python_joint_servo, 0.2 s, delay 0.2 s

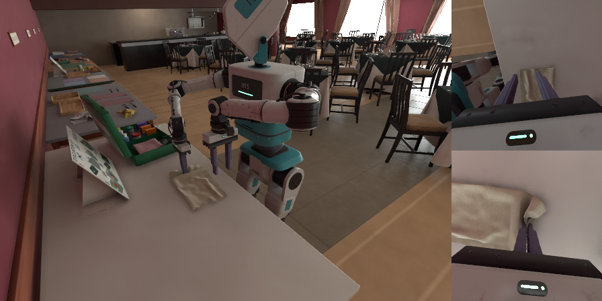R joints 75 46 -101 109 74 -70 71, 404 -178 814, 1 6 -100, -7 -100 -6, 4. L joints 100 39 -100 119 -85 83 -12, 377 134 977, 0 0 -100, 100 -1 0, 50. Torso joints 403. Base. Camera 820 818 1500, -49 -73 -48, -82 58 -3
right.servo_j([1.314, 0.795, -1.766, 1.897, 1.287, -1.218, 1.233])
right.gripper.move(0.004)
left.servo_j([1.753, 0.688, -1.747, 2.077, -1.476, 1.449, -0.214])
left.gripper.move(0.050)
torso.move(0.403)
base.move(0.000, 0.000, 0.000)

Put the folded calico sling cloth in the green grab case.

right.servo_j([1.318, 0.795, -1.766, 1.900, 1.294, -1.228, 1.225])
right.gripper.move(0.005)
